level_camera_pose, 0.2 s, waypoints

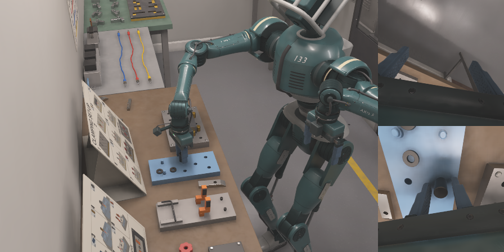R -62 1066 1301, 0 100 0, -44 0 90, 37. L 378 882 1089, 0 100 0, 48 0 -87, 110. Base. Camera 1108, -2 58 81, 100 3 0
R485767575500600500456500590037 L594721522500600500548500413110 B500500500

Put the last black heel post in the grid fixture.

R485767575500600500455500589010 L595721522
